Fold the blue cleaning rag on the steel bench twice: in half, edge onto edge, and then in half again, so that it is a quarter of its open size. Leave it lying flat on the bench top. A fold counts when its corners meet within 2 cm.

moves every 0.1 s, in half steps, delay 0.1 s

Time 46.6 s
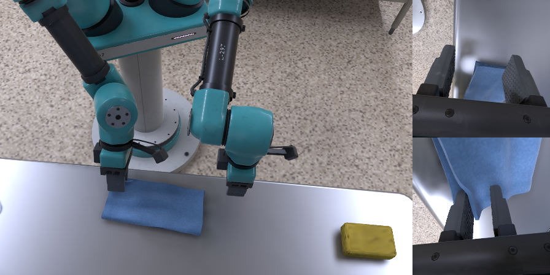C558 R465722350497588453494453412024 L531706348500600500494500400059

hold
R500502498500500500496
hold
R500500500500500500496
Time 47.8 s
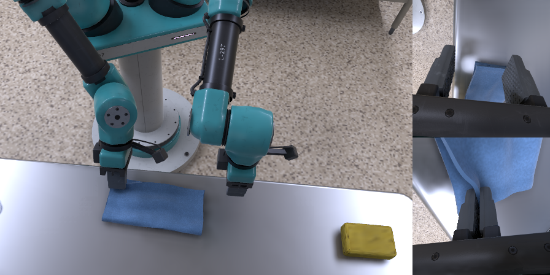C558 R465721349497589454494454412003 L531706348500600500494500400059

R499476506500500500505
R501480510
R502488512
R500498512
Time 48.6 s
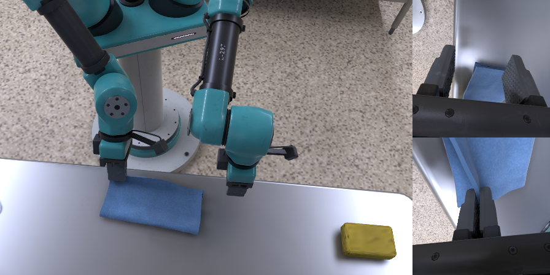C558 R465718353497589454494454412004 L531706348500600500494500400059

R500520500
R500512500
hold
hold
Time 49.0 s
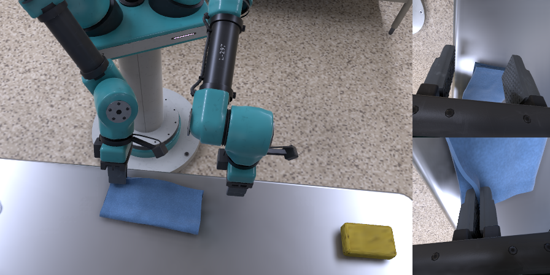C558 R465722353497589454494454412004 L531706348500600500494500400059

R500500498502500500514
R500500498512500500507
R500502500524500499511
R501502504531500498500
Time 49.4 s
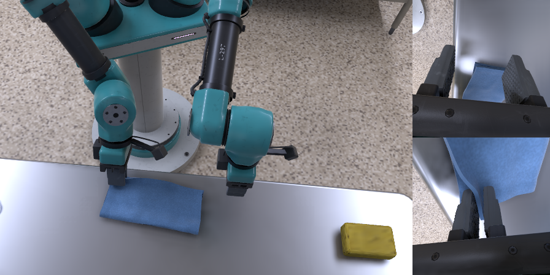C558 R464722352497591459494459409012 L531706348500600500494500400059

R501504508533500499510
R501504510533500499500
R501504510535500499509
R501504510536500499500
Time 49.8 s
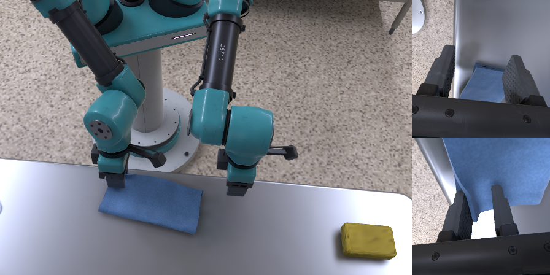C558 R465723354499598482494482402031 L531706348500600500494500400059

R501502510535500499509
R502500512529500498500
R500498512518500499500
R501500508510500499500
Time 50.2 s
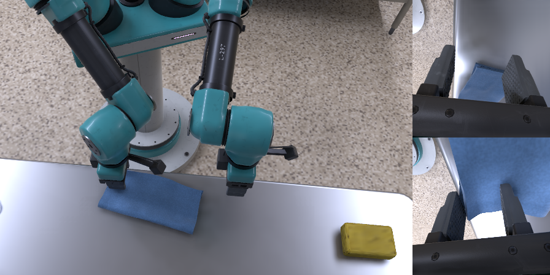C558 R465723356501600504494504400044 L531706348500600500494500400059

hold
hold
R498502500500500500506
hold
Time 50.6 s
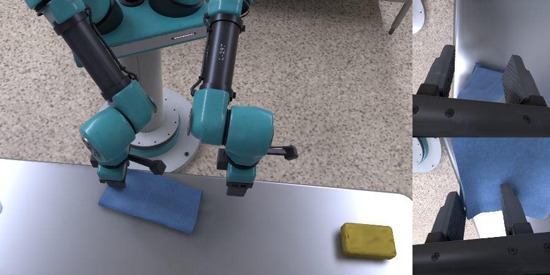C558 R465723357501600507494507400044 L531706348500600500494500400059

R500502502
hold
R500502500500500502508
R501502496
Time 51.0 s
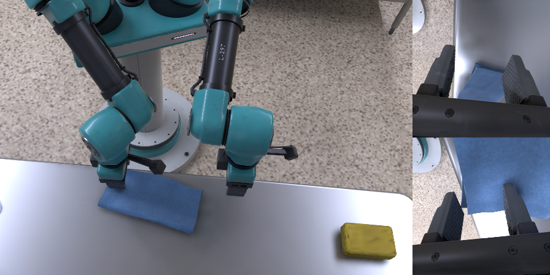C558 R465723357501600507494507400054 L531706348500600500494500400059

R499502492500500500507
R500502488
R500500484502500500505
R501500482
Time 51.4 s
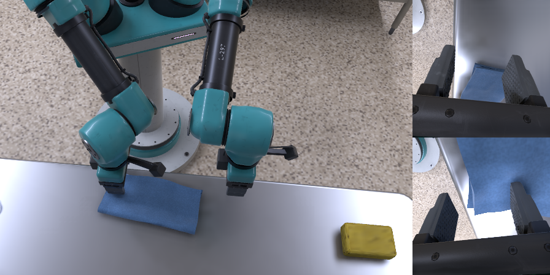C558 R465723355500600507494507400069 L531706348500600500494500400059

R499502482
R498502484
R498500484
R500500488
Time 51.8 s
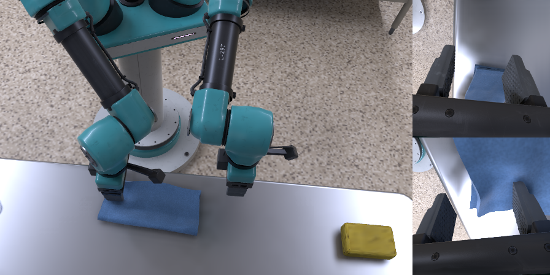C558 R465722352500600507494507400070 L531706348500600500494500400059

hold
hold
R500498500
R500490500 L504500499
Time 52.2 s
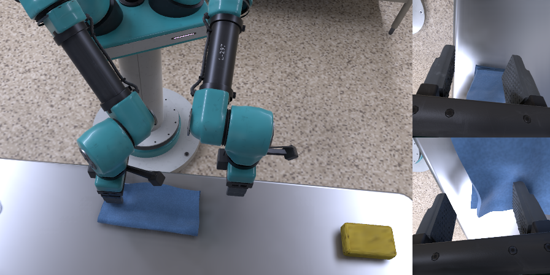C558 R465722351500600507494507400070 L531706348500600500494500400059

R500482498 L506500499
R502478498500504500500 L510498497
R504478499500508500500 L512498498
R506478499500512500500 L514500498
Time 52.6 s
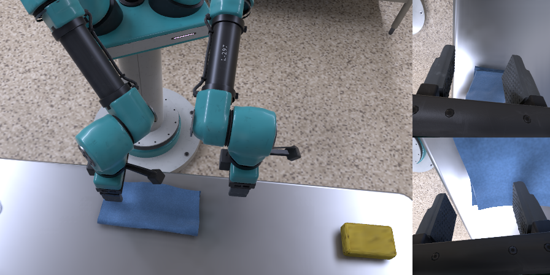C558 R465718350500600507492507401070 L533706348500600500494500400059

R508480497498518500500 L514500498
R509480495498522500500 L517498496
R509482495500522500500 L517498496
R511482494500524502500 L516500498
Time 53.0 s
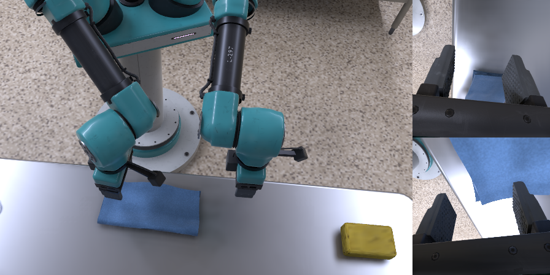C558 R467714350501600506479506403070 L536705347499600500494500400059

R513484494500528502500 L518500499
R513486494500530502500 L519498497
R511486492498530502500 L517498496
R513488492498532500500 L516500498
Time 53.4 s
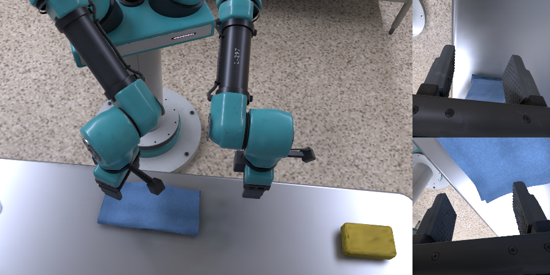C558 R469711348501600506458506409070 L540705347499600500494500400059

R513488492500534500500 L516500498
R516488490500534502500 L514498498
R516490490498534502500 L510498497
R516492490498536502500 L510500497
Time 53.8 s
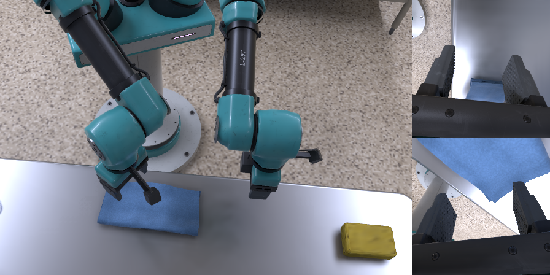C558 R472708346501600505437504423070 L543705346499600500494500400059

R514492490500538502500 L508500497
R516494490500536502500
R516494490498536500500
R517494492498536500500
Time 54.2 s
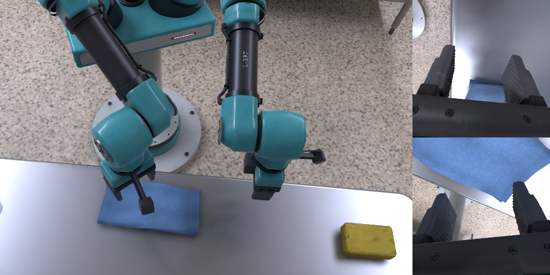C558 R476706344501600503418503443070 L544705346499600500494500400059

R515494492498536502500
R513496492500534502500
R511498492500532502500
R513498492498530502500
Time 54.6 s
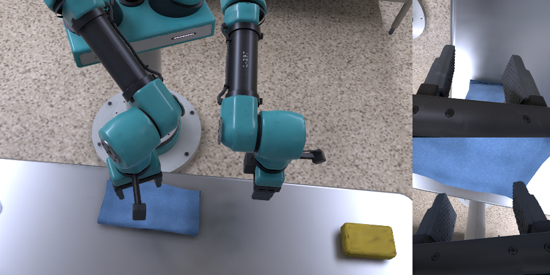C558 R479705342501600502406502466070 L544705346500600500494500400059

R513496492498530500500
R511498494500528500500
R511498494500526500500
R513498494498524502500
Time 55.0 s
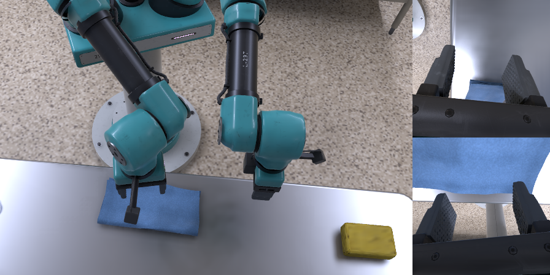C558 R481705341501600501401501488070 L544705346500600500494500400059

R511498494498522502500
R509500495500518500500
R507500495500516500500
hold
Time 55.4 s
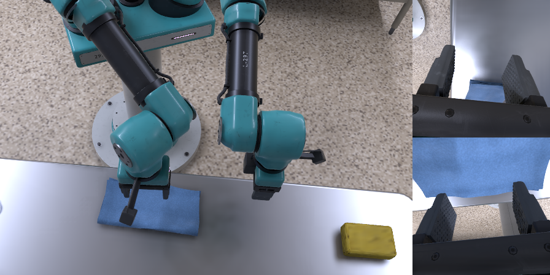C558 R483705339500600500400500503070 L544705346500600500494500400059

hold
R500500500500500500500
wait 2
R500508500
R502518498500502500500
R502528498
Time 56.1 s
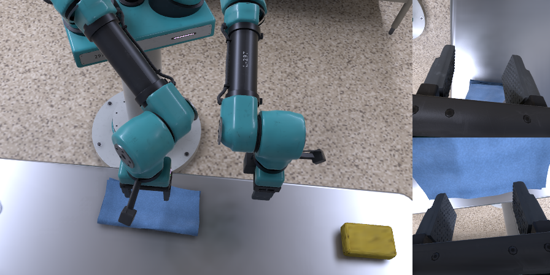C558 R484705339500600500400500506070 L544705346500600500494500400059

R503534496500502500500
R503536496500504500500
R505536497
R505534497500502500500
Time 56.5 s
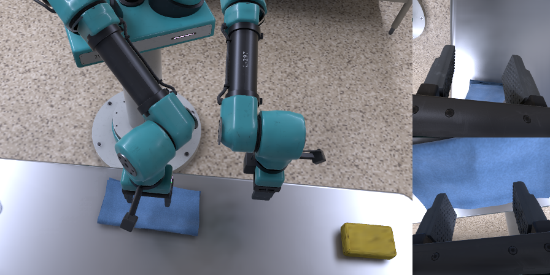C558 R485712339500600500400500508070 L544705346500600500494500400059

R503534496500502500500
R501526496500502500500
R500522498500502500500
R502518500
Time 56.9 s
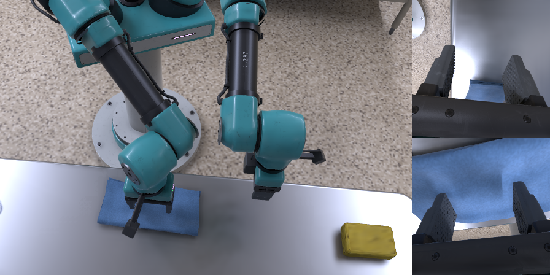C558 R485719338500600501400500510070 L544705346500600500494500400059

R502518500
R500514500
R500512500
hold
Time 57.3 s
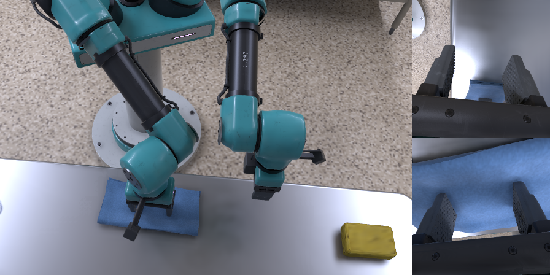C558 R485723338500600501401500510070 L544705346500600500494500400059

hold
hold
hold
R500504502500500500496
R500506502
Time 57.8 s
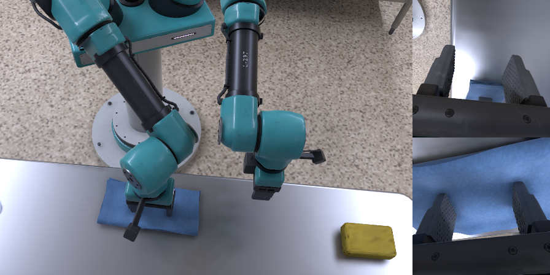C558 R485723338500600500401500510070 L544705346500600500494500400059

R500506502500500500496
hold
R500504500500500500496
hold
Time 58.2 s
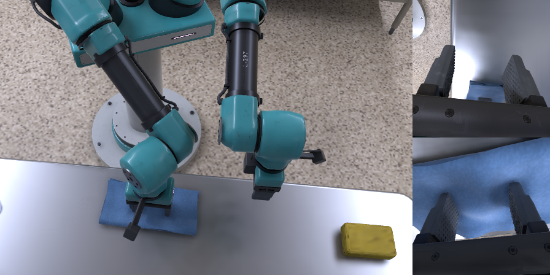C558 R485723338500600500401500510060 L544705346500600500494500400059

R500506500500500500497
hold
hold
R500504502500500500496
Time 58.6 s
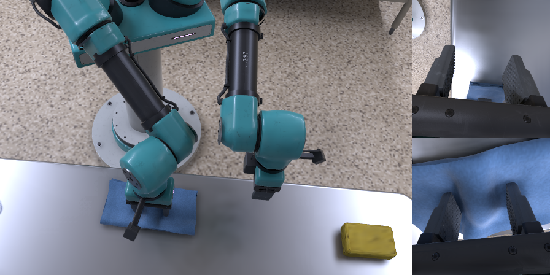C558 R485723338500600500401500510057 L544705346500600500494500400059

hold
R500506500500500500497
hold
R500504500502500500496
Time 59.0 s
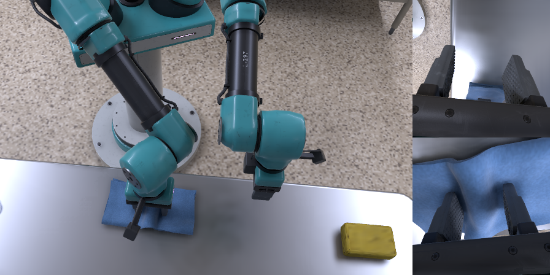C558 R485723338500600500401500510050 L544705346500600500494500400059

hold
R500506502500500500497
hold
hold
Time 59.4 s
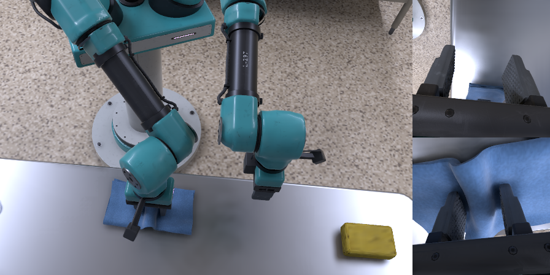C558 R485723338500600500401500510043 L544705346500600500494500400059

hold
R500504500502500500496
hold
R500506500500500500497
hold
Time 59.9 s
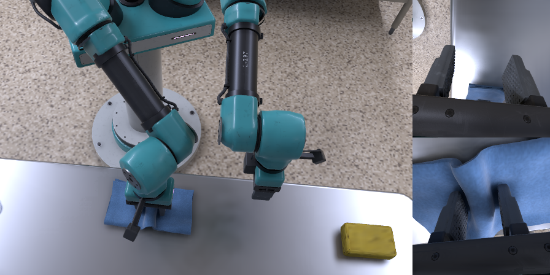C558 R485723338500600500401500510040 L544705346500600500494500400059

hold
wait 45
R500504502500500500496
hold
R502506500500500500496
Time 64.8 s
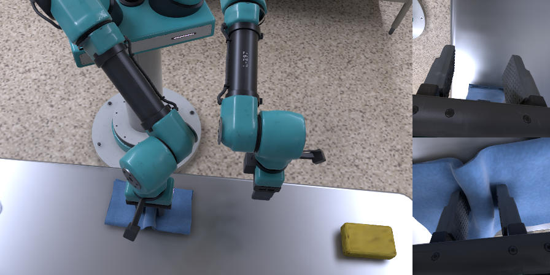C558 R485723338500600500401500510034 L544705346500600500494500400059

hold
R500504500500500500497
hold
hold
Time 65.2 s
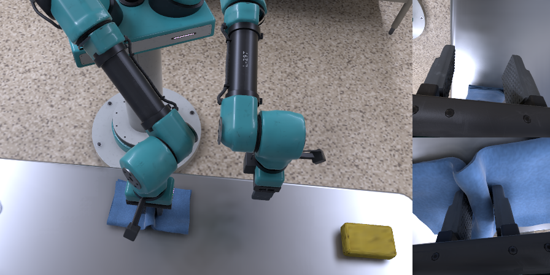C558 R485723338500600500401500510028 L544705346500600500494500400059

hold
R500504502502500500496
hold
R500506500500500500497
hold
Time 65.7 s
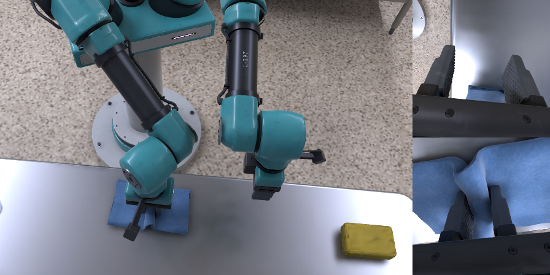C558 R485723338500600500401500510024 L544705346500600500494500400059

hold
hold
R500504502500500500496
hold
R500506500502500500496
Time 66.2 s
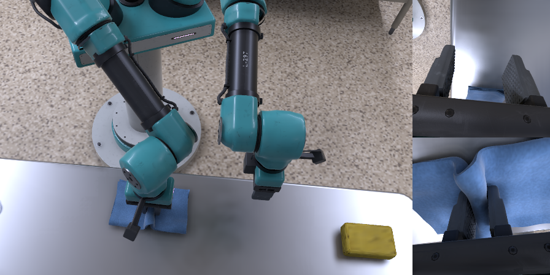C558 R485723338501600500401501510018 L544705346500600500494500400059

R500506500
R500504500500500500496
hold
R500506502500500500496
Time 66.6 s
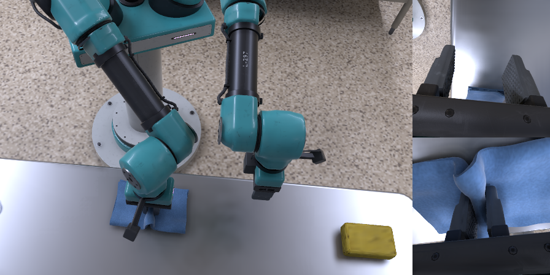C558 R485723338500600500401500510015 L544705346500600500494500400059

hold
R500506502500500500496
hold
hold
R500498500
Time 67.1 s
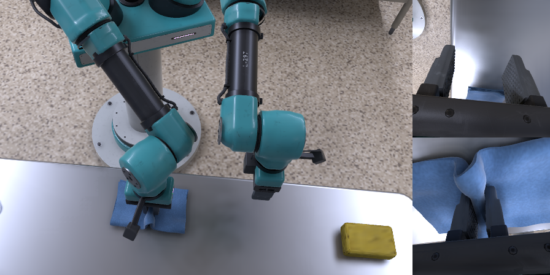C558 R485723338501600499401501510013 L544705346500600500494500400059

R500492500
R498486500502502500505
R498480498
R499476496500500500500
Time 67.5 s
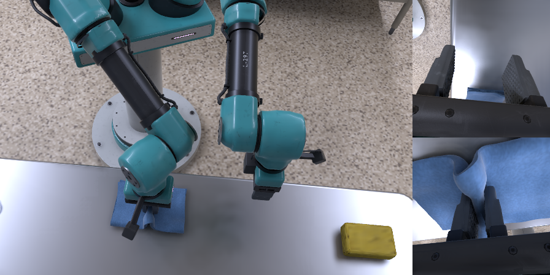C558 R485721338501600500401501511012 L544705346500600500494500400059

R499474496
R497472495
R496472497
R496470497
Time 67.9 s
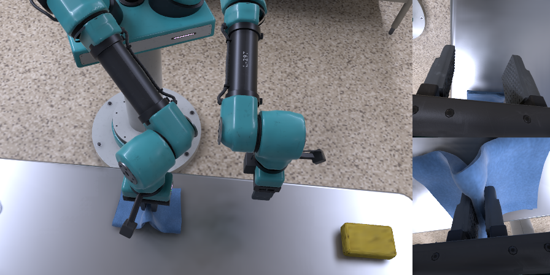C558 R485715337501600500401501511012 L544705346500600500494500400059

R496468497
R496470497
R498470498
R500472498
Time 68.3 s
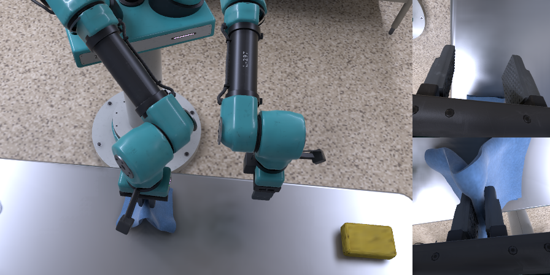C558 R484708336501600500401501511012 L544705346500600500494500400059

R498474498
R498478498
R500478498
R500480500
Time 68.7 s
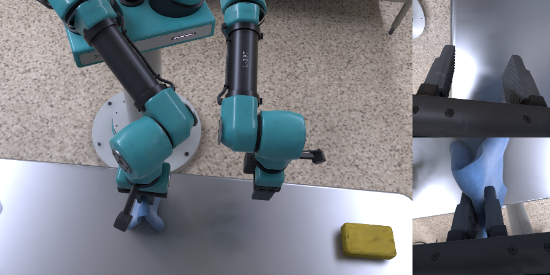C558 R484703336501600500401501511012 L544705346500600500494500400059

R498484500
R498492498
hold
R500500500
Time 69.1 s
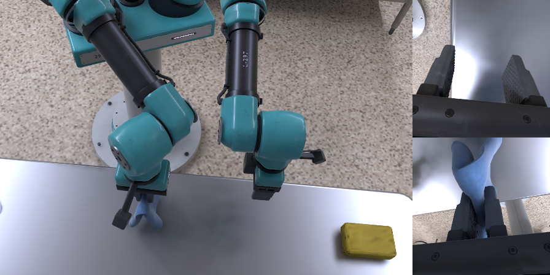C558 R483700336501600500401501511012 L544705346500600500494500400059

hold
hold
hold
hold
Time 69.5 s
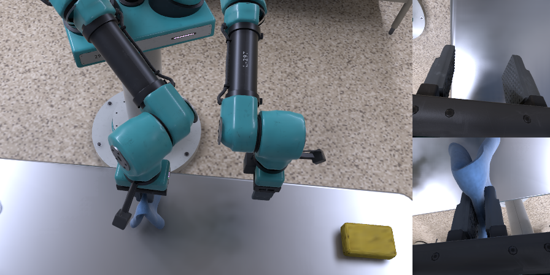C558 R483700336501600500401501511012 L544705346500600500494500400059

hold
hold
hold
hold
